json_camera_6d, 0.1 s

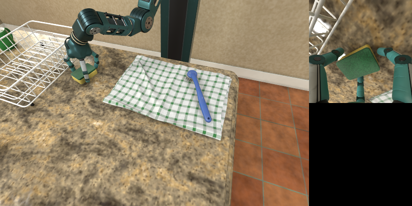R -311 -144 730, -10 62 78, 99 17 0, 94, tips 0 -55 152, 48 28 152, -48 28 152. Camera 498, -4 -61 -79
{"arm": {"position": [-0.311, -0.144, 0.730], "rotation": [0.129, -0.766, 0.630, 0.986, 0.165, -0.001], "gripper": 0.094, "thumb": [0.000, -0.055, 0.152], "index": [0.048, 0.028, 0.152], "middle": [-0.048, 0.028, 0.152]}}

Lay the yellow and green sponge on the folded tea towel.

{"arm": {"position": [-0.311, -0.144, 0.730], "rotation": [0.129, -0.766, 0.630, 0.986, 0.165, -0.001], "gripper": 0.082, "thumb": [0.000, -0.047, 0.152], "index": [0.041, 0.024, 0.152], "middle": [-0.041, 0.024, 0.152]}}
